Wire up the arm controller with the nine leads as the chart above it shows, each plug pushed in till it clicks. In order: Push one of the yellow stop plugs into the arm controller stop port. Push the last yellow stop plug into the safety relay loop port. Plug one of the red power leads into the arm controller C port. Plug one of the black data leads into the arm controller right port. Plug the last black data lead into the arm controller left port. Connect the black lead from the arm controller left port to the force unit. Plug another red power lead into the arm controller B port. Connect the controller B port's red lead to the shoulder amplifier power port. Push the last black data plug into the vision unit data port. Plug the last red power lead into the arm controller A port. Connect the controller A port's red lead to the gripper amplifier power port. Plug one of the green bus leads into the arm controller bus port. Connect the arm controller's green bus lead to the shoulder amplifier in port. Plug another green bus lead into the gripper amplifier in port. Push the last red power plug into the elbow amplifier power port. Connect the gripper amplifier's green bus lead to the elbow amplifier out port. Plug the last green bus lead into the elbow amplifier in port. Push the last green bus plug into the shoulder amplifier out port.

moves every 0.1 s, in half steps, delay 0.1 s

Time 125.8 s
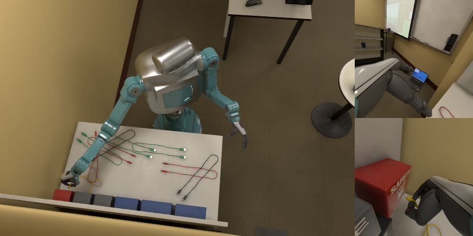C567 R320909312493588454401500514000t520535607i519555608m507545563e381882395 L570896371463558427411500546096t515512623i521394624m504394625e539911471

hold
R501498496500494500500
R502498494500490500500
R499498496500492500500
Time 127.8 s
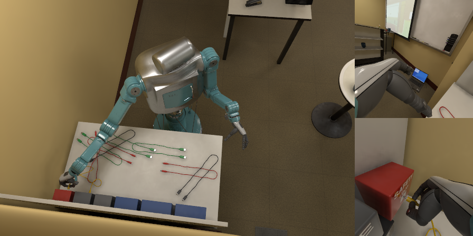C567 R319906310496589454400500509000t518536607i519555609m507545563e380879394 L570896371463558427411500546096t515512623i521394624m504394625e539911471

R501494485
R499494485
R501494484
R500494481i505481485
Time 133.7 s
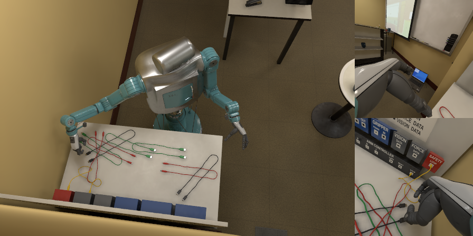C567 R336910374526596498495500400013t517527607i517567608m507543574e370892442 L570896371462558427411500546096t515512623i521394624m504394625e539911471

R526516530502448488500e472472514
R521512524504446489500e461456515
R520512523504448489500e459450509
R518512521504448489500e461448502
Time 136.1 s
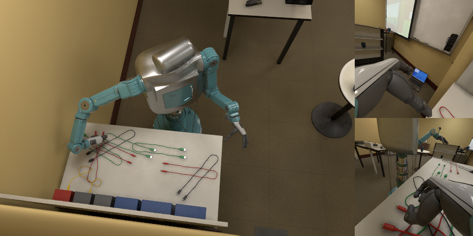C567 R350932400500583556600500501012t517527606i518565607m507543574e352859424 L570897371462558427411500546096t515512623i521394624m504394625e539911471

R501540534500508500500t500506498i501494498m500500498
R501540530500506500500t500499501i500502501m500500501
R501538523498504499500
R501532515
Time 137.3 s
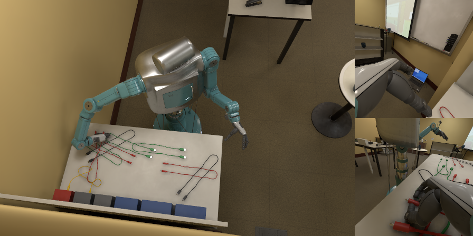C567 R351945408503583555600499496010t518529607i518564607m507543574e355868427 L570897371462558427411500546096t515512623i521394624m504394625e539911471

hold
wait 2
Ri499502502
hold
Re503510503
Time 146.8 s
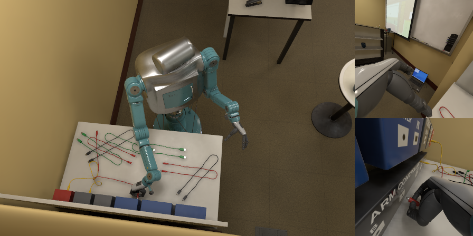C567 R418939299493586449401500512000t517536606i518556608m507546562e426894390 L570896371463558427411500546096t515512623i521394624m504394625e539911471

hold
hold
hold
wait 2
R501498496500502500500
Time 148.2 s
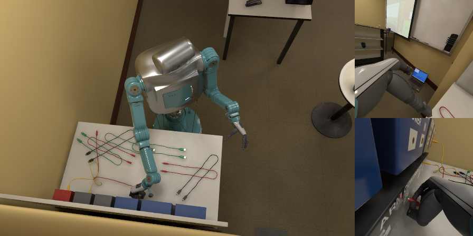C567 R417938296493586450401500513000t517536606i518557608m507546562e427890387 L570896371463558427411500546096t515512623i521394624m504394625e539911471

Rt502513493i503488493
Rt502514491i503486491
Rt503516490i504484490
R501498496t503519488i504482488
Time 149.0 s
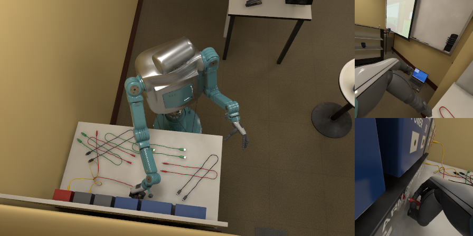C567 R417938295493586450401500513000t515537606i518557609m507546562e427889386 L570896371463558427411500546096t515512623i521394624m504394625e539911471

R500490481
R501490479
R501490477
R501492477
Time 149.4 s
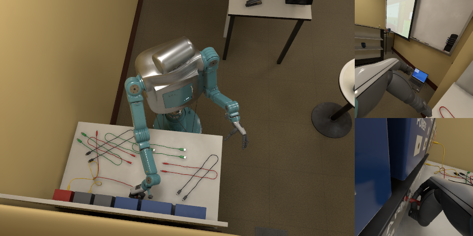C567 R417937294493587450401500514000t514537605i518557609m507546562e428887384 L570896371463558427411500546096t515512623i521394624m504394625e539911471

R503492480
R505492485
R503496492
R500500500
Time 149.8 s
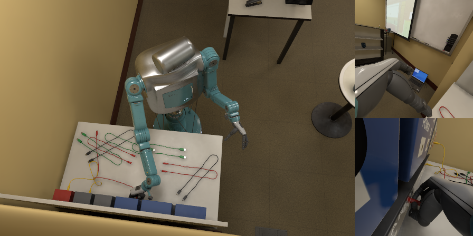C567 R417937293493586450401500514000t514537605i518557609m507546562e429886383 L570896371463558427411500546096t515512623i521394624m504394625e539911471

R499500502
R501500504
R501500504
hold
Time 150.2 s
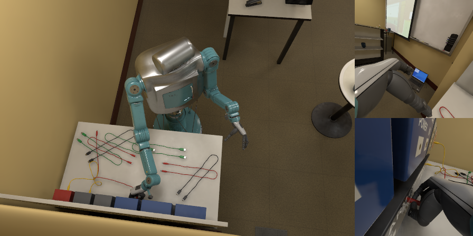C567 R417937293493586450401500513000t515537606i519557609m507546562e428888385 L570897371463558427411500546096t515512623i521394624m504394625e539911471

hold
Rt504514492i503485490
Rt501505497i501494497
Rt500499500i500501500
Rt500499500
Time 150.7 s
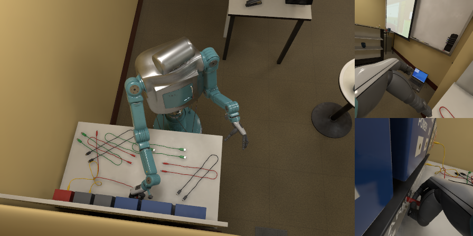C567 R417937293493586450401500513000t515536606i519557609m507546562e428888385 L570897371463558427411500546096t515512623i521394624m504394625e539911471

Rt500498500i500502500
R500502500t500497501i500502500
Rt500494501i499507499m500499502
Rt501490500i499510498m500498506
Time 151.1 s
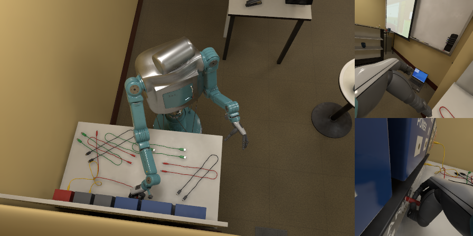C567 R417937294493586450401500513005t515533607i518561609m507545563e428888385 L570897371463558427411500546096t515512623i521394624m504394625e539911471

Rt502494500i499507499m500498507
Ri500503499m500499507
Ri500499500m500500506
hold
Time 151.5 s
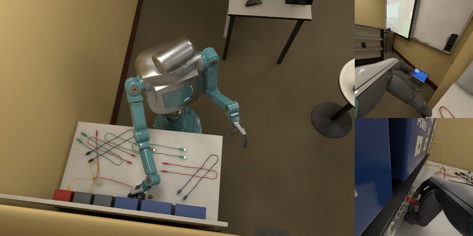C567 R417937294493586450401500513013t517527607i518567608m507543571e428888385 L570897371463558427411500546096t515512623i521394624m504394625e539911471

Rm499500503
R501500498
R501498503
R503490522m500500501
R504482550498502499500e475544544
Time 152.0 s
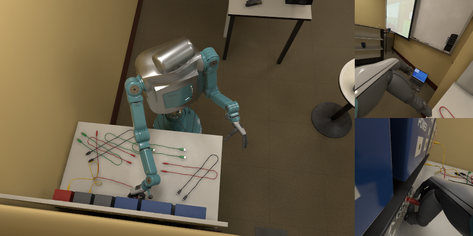C567 R417937294493586450401500513013t517527607i518567608m506543574e427890386 L570897371463558427411500546096t515512623i521394624m504394625e539911471

R502468577496508501500e469556561
R495458595493516502500e471556568
R477460606491522503500e470550572
R458466608488526504500e470542576
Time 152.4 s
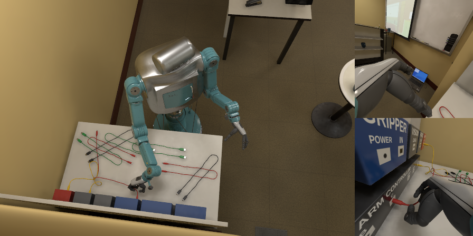C567 R417930311489584447402500520013t517527607i518567608m506543574e420902401 L570897371462558427411500546096t515512623i521394624m504394625e539911471

R442478605488528504500e480538580
R430488601488530504500e482534578
R421496596489532507500e473526573
R415500592489532507500e466518569
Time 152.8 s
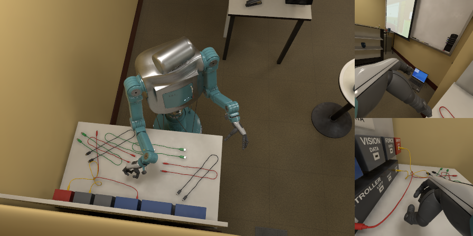C567 R403925333476578442408501539013t517527607i518567608m506543574e415909418 L570897371462558428411500546096t515512623i521394624m504394625e539911471

R412504587489532509500e465512568
R411508584489532509500e466508569
R411510582489530509500e469504568
R414510581491528509500e471500566
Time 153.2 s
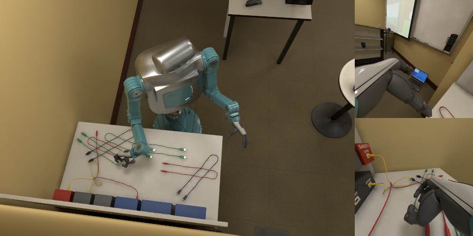C567 R384926352459572443419501559013t517527607i518567608m506543574e407911433 L570896371462558427411500546096t515512623i521394624m504394625e539911471

R420510575493526508500e474496559
R428508564493522508500e479494550
R444506549496516507500e485496539
R461504535497512503500e489496526
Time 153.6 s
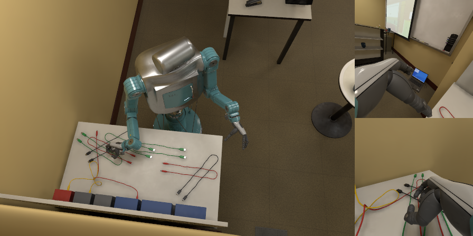C567 R367928367446565447430500572013t517527607i518567608m506543574e402910444 L570896371462558427411500546096t515512623i521394624m504394625e539911471

R479502518
hold
R500500500
hold
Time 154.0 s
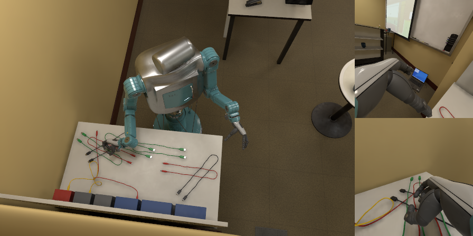C567 R363928370443565449433501574013t517527607i518567608m506543574e402910446 L570897371463558427411500546096t515512623i521394624m504394625e539911471

hold
Rt501498504i499504506
Rt501488513i497516515
Rt499473517i497530516
Rt499467513i499533509
Rt500473505
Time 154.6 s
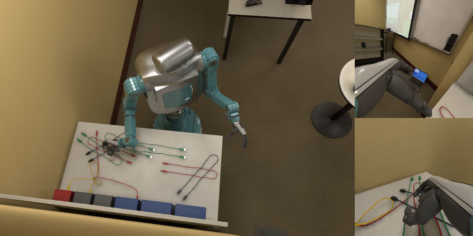C567 R363928370443565449433501574042t518510622i514590624m506543574e402910446 L570897371462558427411500546096t515512623i521394624m504394625e539911471

Rt499486500i501510499
Rt498494498
Rt498497499
R496500501t499505501i500498501
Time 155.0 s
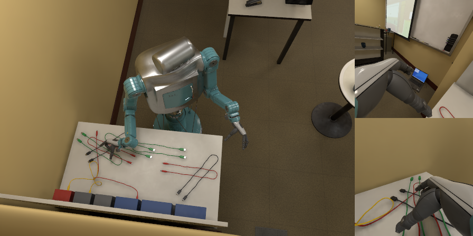C567 R363928370443565449433501574069t516489623i515605624m506543574e402910446 L570897371462558427411500546096t515512623i521394624m504394625e539911471

R477498507502504501500t500511501i500493501
R451494515503508499500t500515501i500488501
R423488523504512495500t500512500i500488500e485496499
R404490527504516493500t500511500i500488500e488498492
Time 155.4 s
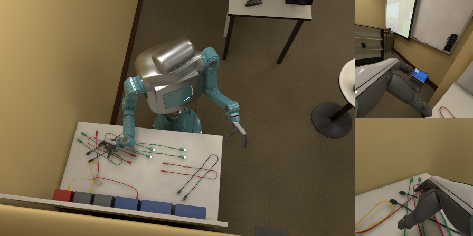C567 R356927372442566452436500577053t516501625i515595625m506543574e399909446 L570897371462558427411500546096t515512623i521394624m504394625e539911471

R403506525506518494500t500512500i500488500e488498485
R416524516506516496500t500514500i500487500e501500477
R444534504503510497500t500512500i500488500e508502477
R470536496501506498500t500510500i500488500
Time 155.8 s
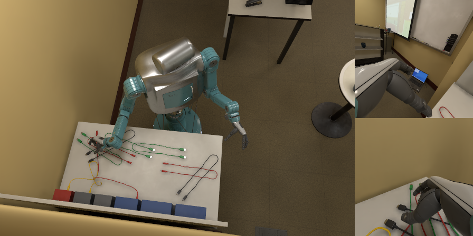C567 R337930377440570461445500584031t516515625i515580625m506543574e399909442 L570896371463558427411500546096t515512623i521394624m504394625e539911471

R487524496t500498500i500499500
Rt500507499i501491499m500500498
Rt499500500i500498500m500501500
Rt500504500i500496500
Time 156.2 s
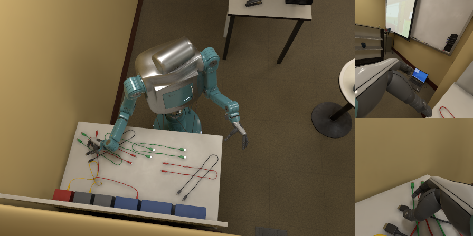C567 R334934376440570462447500585021t516521624i516571625m506543574e399909441 L570897371463558427411500546096t515512623i521394624m504394625e539911471

Rt500505499i500495499m500500501
R498502499t500502500i499499500
R484508490t500509498i500491498m500500499
R473518480t501519495i502483495m500500497
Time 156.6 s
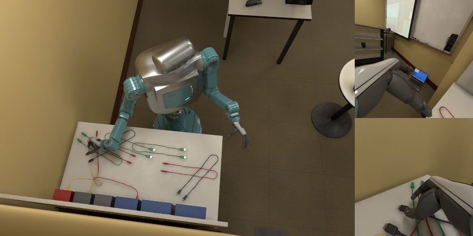C567 R333934375440570462447500585015t515525624i515567625m506543574e398909440 L570896371462558427411500546096t515512623i521394624m504394625e539911471

R477528482500502500500t500499500i500502500m500500501
R488532492i499508502m500500501
R494528498t499488503
R498522499
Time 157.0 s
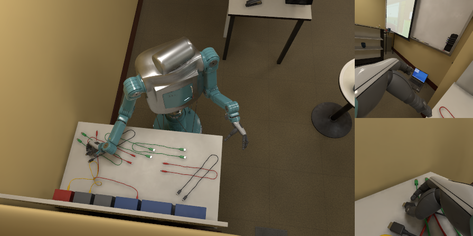C567 R329941373439570463448500585014t515526624i515568625m506544574e398908436 L570897371462558427411500546096t515512623i521394624m504394625e539911471

R501512498
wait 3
Rt499504500i500495500
hold
hold
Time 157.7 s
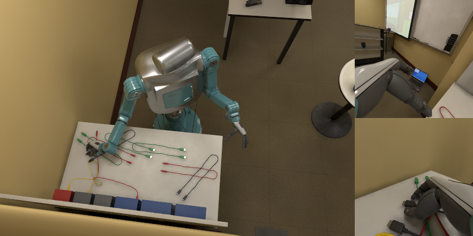C567 R329941373439570463448500585015t516526624i516568626m506544574e398909436 L570897371462558427411500546096t515512623i521394624m504394625e539911471

Rt499504500i500494500
Rt499504500i500494500
Rt499504500i500494500
Rt499504500i500492499
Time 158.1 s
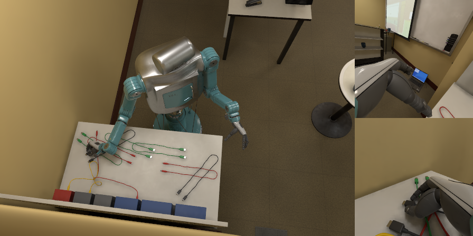C567 R329941373439570463448500585008t516531624i516564626m506544574e398908436 L570897371462558427411500546096t515512623i521394624m504394625e539911471

Rt499504500i500492499
Rt499505500i500492499
Rt499507498i501491497
R500494500t501520492i504479491m500500497
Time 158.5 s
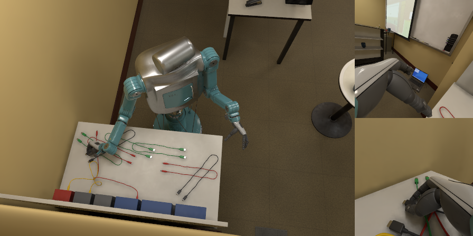C567 R329941373439570463448500585004t516533625i516560627m506544574e398908436 L570897371462558427411500546096t515512623i521394624m504394625e539911471

R500470500501498498500t503532485i506468483
R508440490501492498500t503532485m500500497e485496508
R525420475501482498500t503524490i502476489m500500497e483494507
R542422457501472498500t503517494i501483493m500500497e487496500
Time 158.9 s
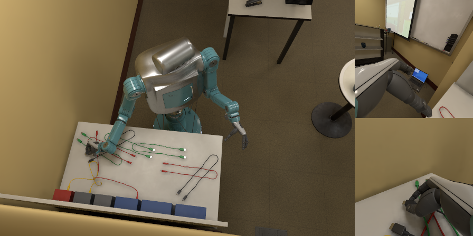C567 R330933371442571461444500583002t514534624i517558626m506544571e396908437 L570897371463558427411500546096t515512623i521394624m504394625e539911471

R556436439503468499500t504521492i503479491m500500497e493496489
R566454427502464501500t505525490i504476489m500500497e499498478
R570472418500462500500t504524491i504477490m500500497e502498475
R568494415501462498500t504525490i503476489m500500497e503500472
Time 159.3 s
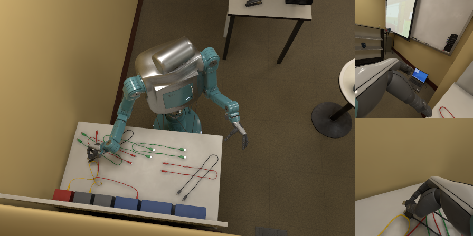C567 R344920358453572448426499567002t515534624i518558626m506544567e395907433 L570896371463558427411500546096t515512623i521394624m504394625e539911471

R567508413501462498500t504518494i501482493m500500497e504498470
R561522411501460498500t504519493i501481492m500500497e505498472
R556532409501460498500t504523491i504478490m500501498e504496470
R548540406501462498500t504526489i505475488e501492465
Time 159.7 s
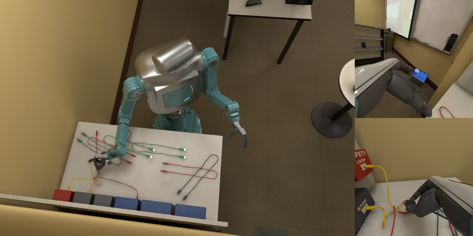C567 R358923338470573438410500543003t516534624i516559626m506544564e396907426 L570896371463558427411500546096t515512623i521394624m504394625e539911471

R538544405501464498500t504529487i506471486m500501499e499488460
R526542410501466498500t504532484i504469483e496486454
R513536416501472498500t504534483i506468482e494484454
R503524429501480498500
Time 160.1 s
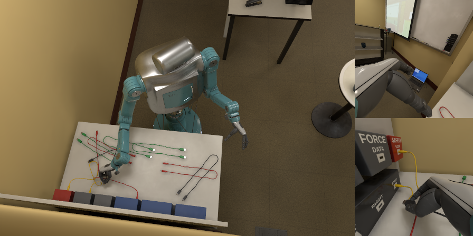C567 R366932318487574434402500519002t517534624i516558625m506545563e396904417 L570897371463558427411500546096t515512623i521394624m504394625e539911471

R495510446t504533484
R495504465498496499500
Rt504530486i506470484
R499500497t503523490i504476489m500500499
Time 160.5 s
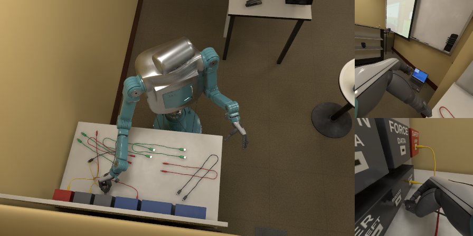C567 R366934308492574433401500512002t517534624i516558625m506545563e396901410 L570897371463558427411500546096t515512623i521394624m504394625e539911471

Rt502516494i503483493
Rt502515495i502484494
hold
Ri502484494m500500501
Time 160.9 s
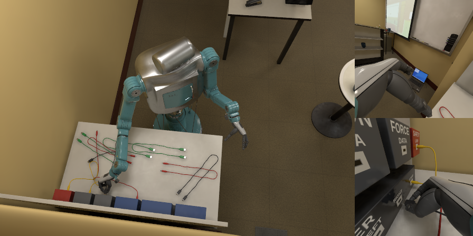C567 R366934308492573433401500512003t517534624i516559625m506545562e396901410 L570896371462558427411500546096t515512623i521394624m504394625e539911471

hold
hold
hold
hold
R501502498492500504500
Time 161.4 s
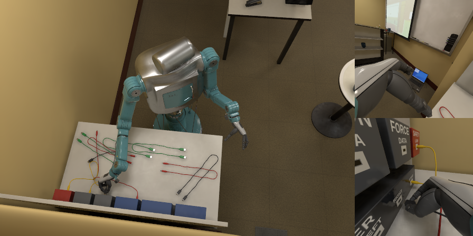C567 R366934308492573433401500512003t517533624i516559625m506545562e396901410 L570896371463558427411500546096t515512623i521394624m504394625e539911471

R500504494485500506500
R500504487488500504500
R497500484
R499498485497502501500
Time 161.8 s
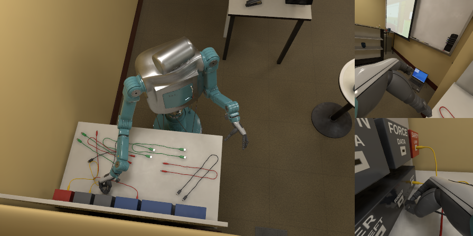C567 R366934306490568427401499512003t517533624i516559625m506545562e397902410 L570896371463558427411500546096t515512623i521394624m504394625e539911471

R499498489
R500500494500502500500t502518494i503483494
Rt502521492i504479491
Rt503525490i505476489
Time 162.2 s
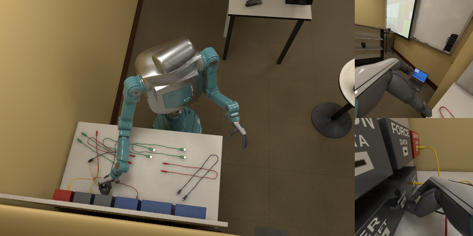C567 R366934304489568427401498514003t516534624i516559626m506545562e398901408 L570896371463558427411500546096t515512623i521394624m504394625e539911471

Rt504527488i505473487
Rt504530486i505470484
Rt505533484i507467483
R501500496i507467482
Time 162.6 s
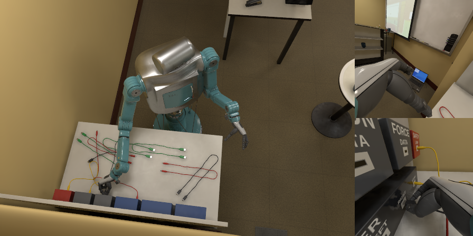C567 R366934304488568427401498514002t516534624i516559625m506545563e398901408 L570896371462558427411500546096t515512623i521394624m504394625e539911471

R501500492500504500500
R503500486500508500500
R503498484500506500500
R502498482500504500500
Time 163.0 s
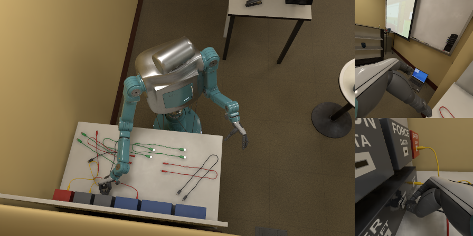C567 R366934304486568428402498518002t515535623i516559625m506545563e400901406 L570896371462558427411500546096t515512623i521394624m504394625e539911471

R503498480
R503498480
R503498480
R501496477498498499500
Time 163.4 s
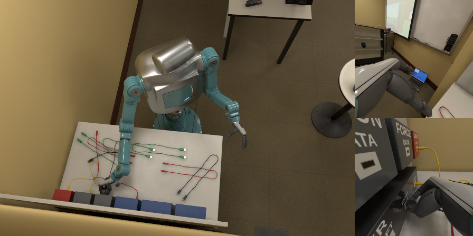C567 R366934302484568429402498519002t514535623i516559625m506545563e401900404 L570896371462558427411500546096t515512623i521394624m504394625e539911471

R503496478t506531485
R503498484
R500502494
R498504499
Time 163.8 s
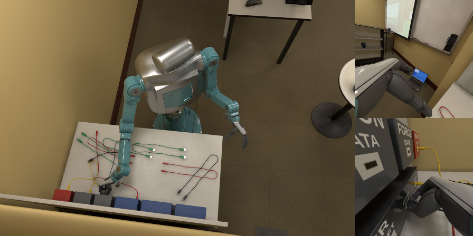C567 R366934302485568429402498519001t512536623i516560626m506545563e401900404 L570896371462558427411500546096t515512623i521394624m504394625e539911471

R499504502
R499504504
hold
Rt505530486i507467483
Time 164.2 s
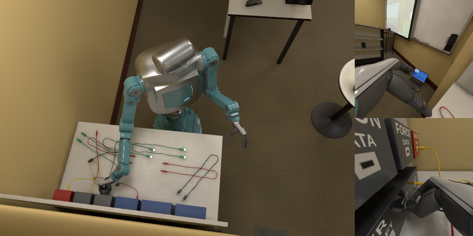C567 R366934302485568428402498518002t514535623i516559625m506545563e400900405 L570897371463558427411500546096t515512623i521394624m504394625e539911471

Rt503524490i505473488
Rt504527488i506470485
Rt502517494i503481493
R500502500t500503499i500497499
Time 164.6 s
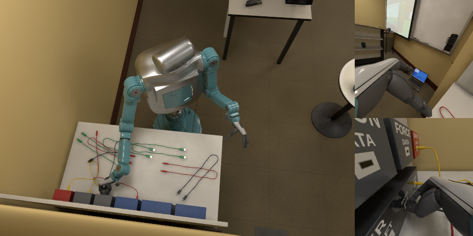C567 R366934302485568428402498518002t514535623i516559626m506545563e400900405 L570897371463558427411500546096t515512623i521394624m504394625e539911471

Rt500499500i500501500
Rt500499500i500501500
Rt500499500i500502500
Rt500498500i500502500
